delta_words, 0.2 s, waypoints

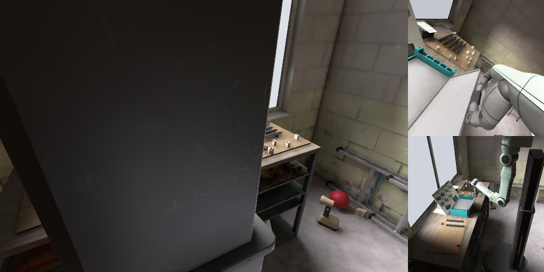R -37 398 786, 2 100 1, 93 -2 37, 17, tips 23 31 129, 23 80 130, 8 54 76, -14 52 68. Base. Camera 633, 0 44 90, 100 1 0

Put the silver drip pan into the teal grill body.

R right 4 down 4 near 6 tipaway 0 close 15t503521491i504479488m500499501r500500500 B500500500
